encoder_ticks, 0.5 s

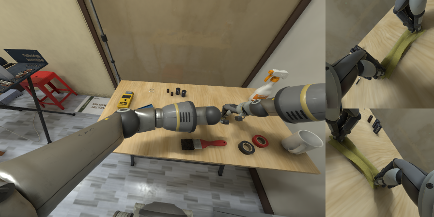R joints -51 135 25 89 -5 -2 115, 681 -303 19, 0 0 -100, 90 44 0, 0, tips 12 34 106, 18 43 106, 3 39 106, -11 38 102, -23 40 92. L joints 83 -3 -86 76 19 -81 83, 639 -159 20, 0 0 -100, -100 -1 0, 0, tips 12 -38 105, 19 -42 105, 3 -39 106, -11 -38 102, -23 -40 92. Torso joints 158. Camera 279 8 526, 64 6 -76, 10 -99 0
1473,3581,2331,3063,1988,2021,3359,0,12,34,106,18,43,106,3,39,106,-11,38,102,-23,40,92,2987,2014,1069,2911,2268,1126,2992,0,12,-38,105,19,-42,105,3,-39,106,-11,-38,102,-23,-40,92,158

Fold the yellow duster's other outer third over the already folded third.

1515,3572,2301,3096,1994,2019,3356,0,14,53,100,17,34,102,4,34,104,-11,38,102,-23,40,92,3002,2018,1087,2939,2281,1095,2981,8,13,-28,104,18,-54,105,2,-54,105,-12,-54,102,-24,-55,93,158
